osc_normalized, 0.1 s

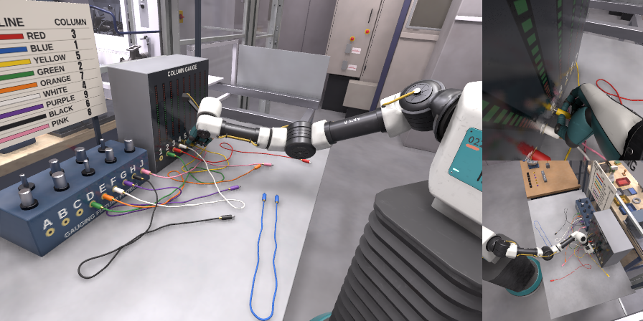R 494 -710 38, 52 -16 -84, -62 -75 -24, 1, tips 19 35 106, 18 58 107, 6 46 62, -10 43 56, -22 42 51. Base. Camera 693 238 515, -36 -80 -48, -93 37 8

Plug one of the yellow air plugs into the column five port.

[0.004, -0.001, 0.002, 0.000, 0.000, 0.000, 1.00, -0.001, 0.006, 0.000, 0.000, -0.013, -0.001, 0.000, 0.000, 0.000, 0.000, 0.000, 0.000, 0.000, 0.000, 0.000, 0.000, 0.000, 0.000]
